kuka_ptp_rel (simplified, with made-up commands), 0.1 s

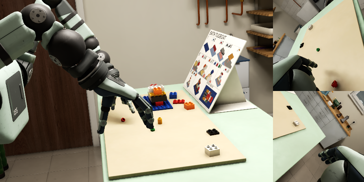R joints 158 69 53 103 76 -15 -68, 464 -372 213, 0 0 -100, 98 21 0, 81, tips 13 -10 103, 18 89 104, 3 89 105, -11 90 102. L joints 156 14 -12 129 -24 -3 -52, 438 203 62, 0 0 -100, -77 64 0, 58, tips 14 8 104, 12 -89 104, 5 -36 62, -8 -33 55. Torso joints 603. Base. Camera 496 -1109 490, 0 96 -27, 100 -2 -8

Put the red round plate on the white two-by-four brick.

L: PTP_REL {A1 -0.04, A2 0.06, A3 -0.02, A4 0.11, A5 -0.09, A6 0.30, A7 -0.48}
L: GRIP(59.4)
L: SET_thumb({thumb_x -0.3, thumb_y -3.2, thumb_z 0.7})
